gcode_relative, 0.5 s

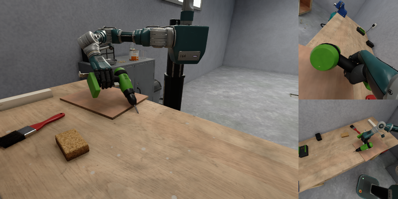R 342 -446 101, 7 8 -99, 84 53 10, 0, tips 18 40 120, 25 52 122, 5 52 121, -12 54 120, -25 57 108. Camera 1048 -353 337, -91 13 -40, 13 99 3

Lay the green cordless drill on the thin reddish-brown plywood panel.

G91 G1 X-97.9 Y-63.2 Z-11.8 A0.7 B-0.3 C-3.4 S0.0
M100 (thumb) -0.3 -10.7 5.2
M100 (index) -0.1 6.6 3.3
M100 (middle) -1.0 3.2 1.0
M100 (ring) 0.0 -0.1 1.0
M100 (little) -0.6 0.5 0.1
